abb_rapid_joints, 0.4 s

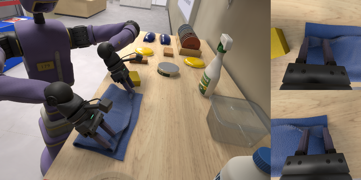R joints 97 14 -87 62 -97 47 8, 559 35 46, 53 48 -70, 66 -75 0, 31. L joints 123 58 -113 128 65 -93 -70, 386 233 48, 46 40 -80, 66 -75 1, 31. Torso joints 286. Camera 808 -100 423, -62 53 -58, 59 80 10
T_ROB_R: MoveAbsJ [97.1,14.4,-87.4,62.0,-97.2,46.7,8.1], vmax, fine, tool0;
T_ROB_R: g_MoveTo 30.9;
T_ROB_L: MoveAbsJ [123.4,57.8,-113.3,128.2,64.7,-93.3,-70.0], vmax, fine, tool0;
T_ROB_L: g_MoveTo 30.7;
Set_torso [285.6];

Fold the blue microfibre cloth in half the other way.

T_ROB_R: MoveAbsJ [102.5,14.6,-84.8,62.1,-94.7,51.2,8.1], vmax, fine, tool0;
T_ROB_L: MoveAbsJ [131.7,57.2,-110.2,125.2,73.6,-96.9,-75.7], vmax, fine, tool0;
